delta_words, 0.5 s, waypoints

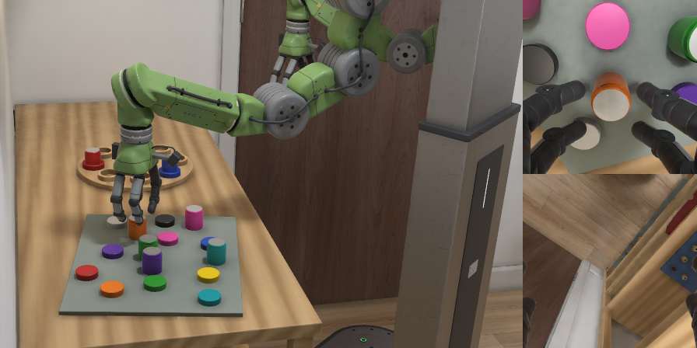R 118 662 2166, 0 100 0, -60 0 -80, 126, tips 18 -74 147, 18 74 147, -18 74 147, -18 -74 147. L -206 737 1545, 0 100 0, -30 0 -95, 39, tips 19 28 146, 18 -27 147, -18 -28 147, -18 27 147. Base. Camera 802, 2 39 92, 100 -5 0

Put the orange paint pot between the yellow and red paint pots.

R right 0 tipaway 0 L down 23 near 1 tipaway 0 close 24t500485500i500510500m500510500r500490500 B500500500
